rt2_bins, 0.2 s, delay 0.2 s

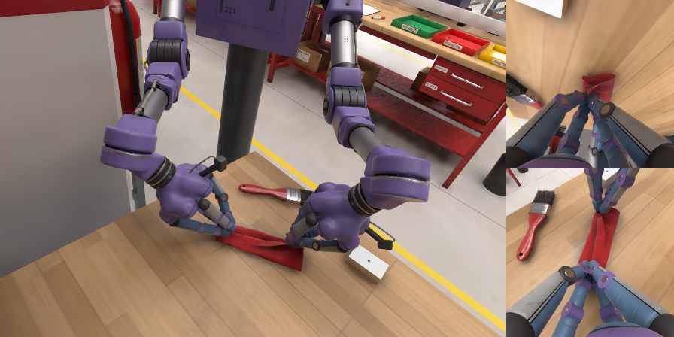R 699 99 938, -14 70 -70, 79 -35 -51, 1, tips 0 -10 183, 9 -1 183, 3 10 184, -6 1 182. L 697 262 950, -11 -41 -91, 80 50 -32, 0, tips 0 7 182, 13 -2 181, 0 -8 182, -12 -1 182. Camera 1152 152 1506, -76 -3 -65, -18 97 16

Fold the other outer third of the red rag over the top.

0 128 128 128 128 128 128 255 128 128 128 128 128 128 128 128 128 128 128 128 124 131 128 123 105 131 255 128 128 128 128 128 128 128 128 128 128 128 128
